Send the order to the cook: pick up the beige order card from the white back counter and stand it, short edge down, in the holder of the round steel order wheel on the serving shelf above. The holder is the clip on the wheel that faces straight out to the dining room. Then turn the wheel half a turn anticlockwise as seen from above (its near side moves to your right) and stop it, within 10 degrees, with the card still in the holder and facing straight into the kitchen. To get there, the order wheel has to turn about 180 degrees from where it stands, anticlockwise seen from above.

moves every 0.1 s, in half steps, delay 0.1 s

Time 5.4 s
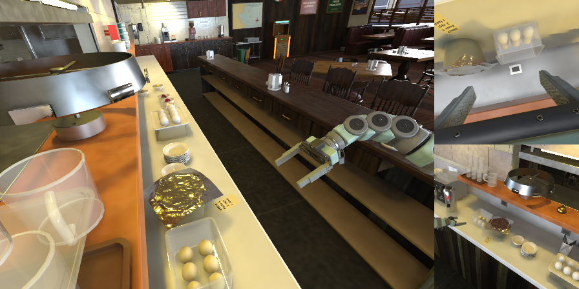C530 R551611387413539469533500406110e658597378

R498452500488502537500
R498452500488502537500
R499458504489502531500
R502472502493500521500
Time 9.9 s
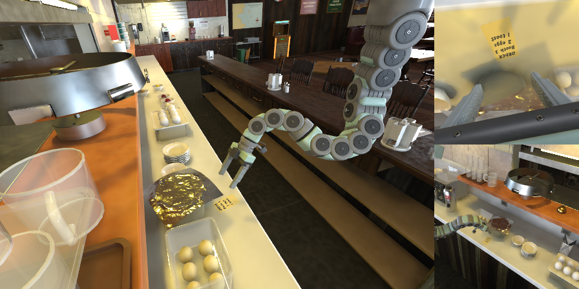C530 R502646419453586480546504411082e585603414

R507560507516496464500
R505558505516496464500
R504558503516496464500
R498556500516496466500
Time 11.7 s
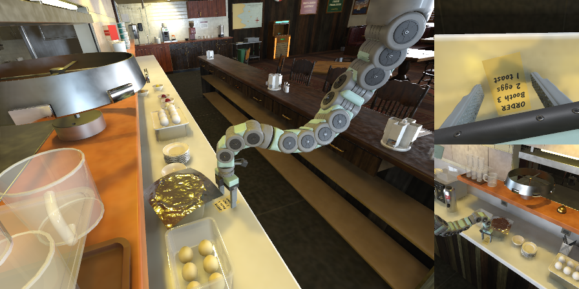C530 R502674420500600500552500415082e557600418

R500512498500498500500
R500510500
R500510502
R500510500
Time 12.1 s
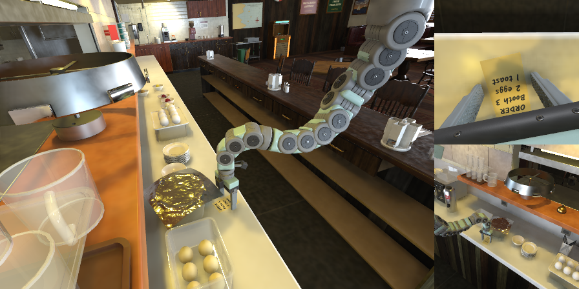C530 R502676420500600500553500415082e556601419

R502500500
R502500498
hold
hold
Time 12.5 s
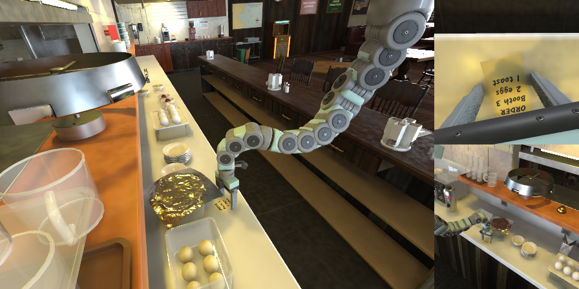C530 R502677420500600500553500415082e557601419

hold
hold
R500500500500500500479
hold
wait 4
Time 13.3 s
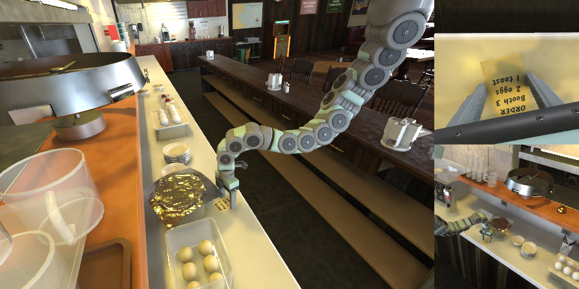C530 R502677420500600500553500415065e557601419

R500498500
R500490500
R500478500
R500464498
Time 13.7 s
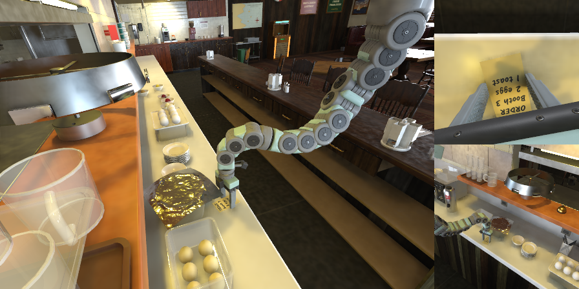C530 R502676420500600500553500415064e557601418

R500462498
R498478500
R500494502
hold
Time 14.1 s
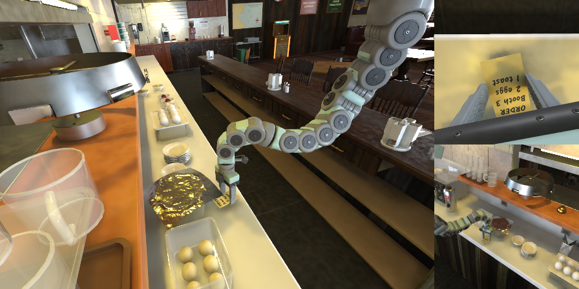C530 R502669420500600500553500415064e557598417

hold
R517472505499502508500e533500481
R535442512495502517500e565496462
R537422512492504523500e568484456
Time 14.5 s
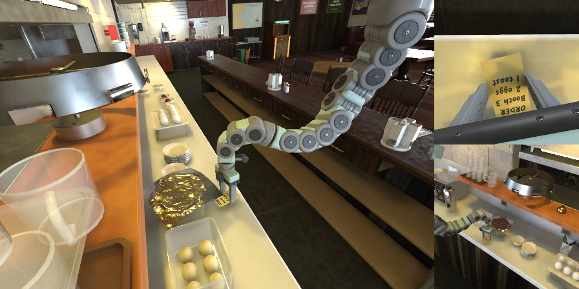C530 R503666420497600499553501415064e559598416

R521408509490504525500e552464454
R504400501490504525500e532446453
R490398496490504525500e517436456
R472396496492504527500e505424458
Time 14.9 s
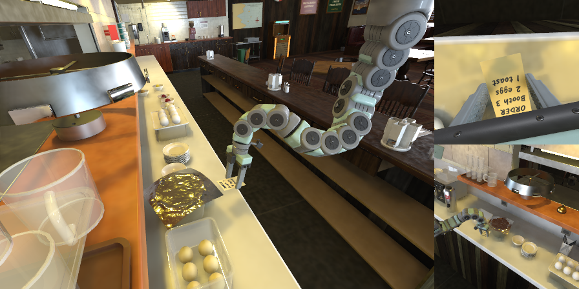C530 R508647422478597492550504413064e572592406

R460398498490504527500e498416465
R450400498490504527500e491428480
R443402501489504529500e487446496
R437406504489504529500e485456506
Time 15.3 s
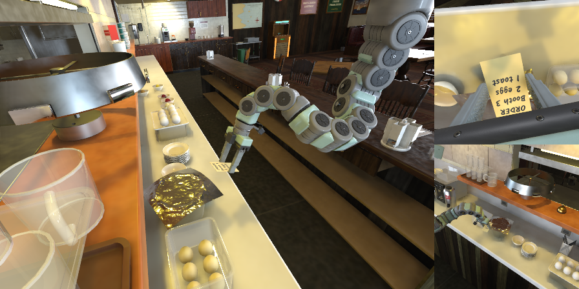C530 R501625421459590485546507411064e571576400

R430408505487504528500e479472519
R428410507487504530500e478482525
R428412507487502530500e477490531
R430410507487502530500e476492533
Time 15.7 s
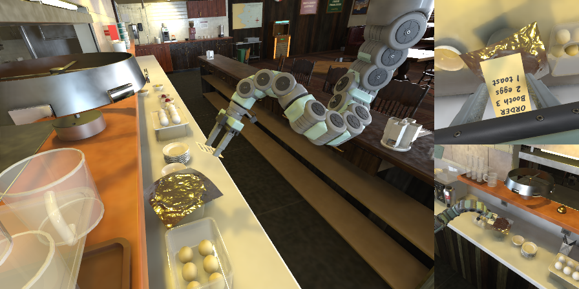C530 R486606422441578480542508409064e567569403

R433406511487502530500e476490535
R439402516485504530500e478490537
R442400519485504530500e480490537
R450398522487502530500e481490540
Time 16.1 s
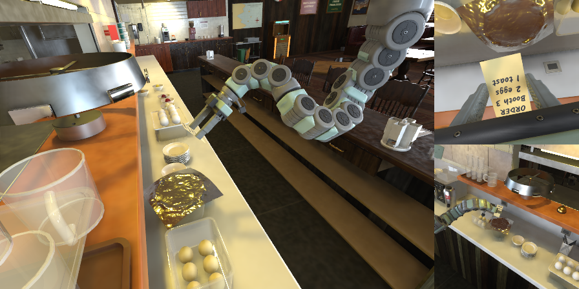C530 R472586424426563474538507408064e561566410

R458396524487502530500e484490538
R463396526485502530500e483492542
R467396527485502530500e482498546
R473394530485502530500e482500550
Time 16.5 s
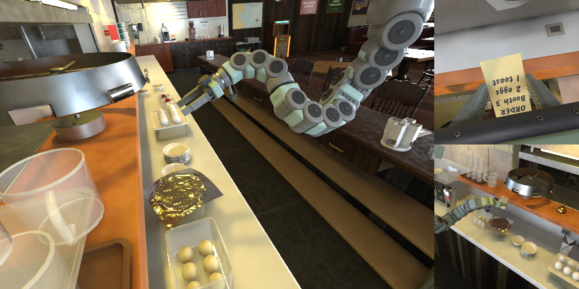C530 R463564429415543470535506407064e557564419

R475392530485500530500e486492548
R475390528487500530500e484490546
R473392526485500528500
R470394523485502530500e478496549
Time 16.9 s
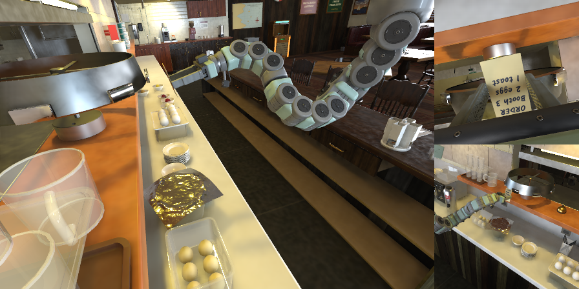C530 R457541435408522468534503406064e553562429

R463400516485500528500
R457422505491500521500
R458444495494500513500
R475476492
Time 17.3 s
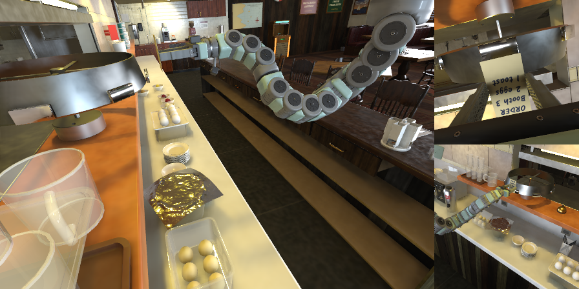C530 R449521439406503466534500406064e548558438

R492494497e491506507
hold
R498502500
hold
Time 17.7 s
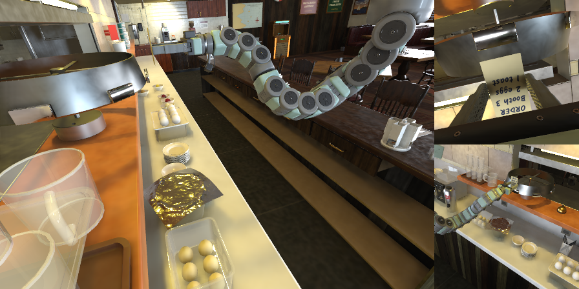C530 R446517438406500467533500406064e546558440

hold
hold
R479504493
R460508487
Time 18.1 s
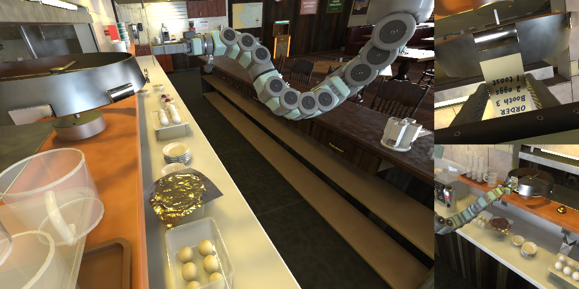C530 R445518437406500467533500406064e546558440

R463508490
R477508494
R488508496
R496502501500502500500
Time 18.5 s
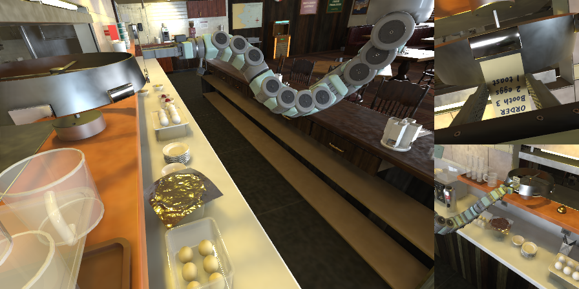C530 R438520435406500466534500406064e543558442

R500498502
hold
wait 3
R500502500
R500506500
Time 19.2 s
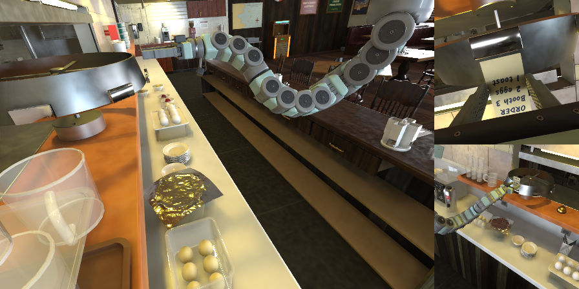C530 R438520435406500467533500406064e543558441

R500510500
R500512500
R500510500
R500510500
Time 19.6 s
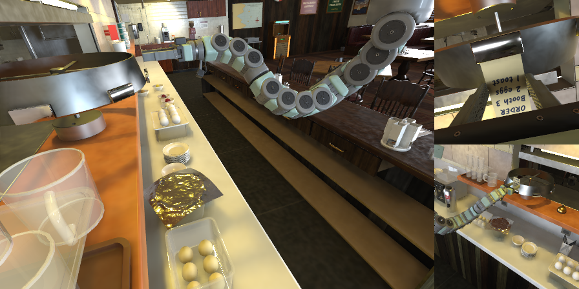C530 R438522435406500467533500406064e544560441

R500510500
R500512500
R500512500
R500512500
